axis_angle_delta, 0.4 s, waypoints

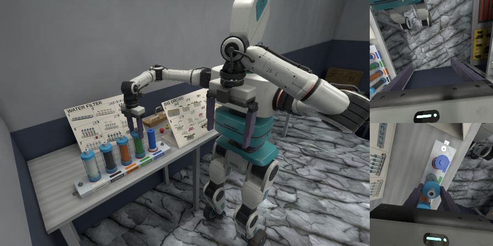R 465 -359 971, 0 0 -100, -24 97 0, 56. L 406 170 1186, 0 0 -100, 0 100 0, 128. Base. Camera 846 479 1516, -57 -67 -48, -75 66 -2

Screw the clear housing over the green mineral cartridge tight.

right position: -0.1 -0.1 -0.2; rotation: 0.00 0.00 -1.00 27.0; gripper: 5.3
left position: 0.0 0.0 0.0
base: 0.0 0.0 0.0
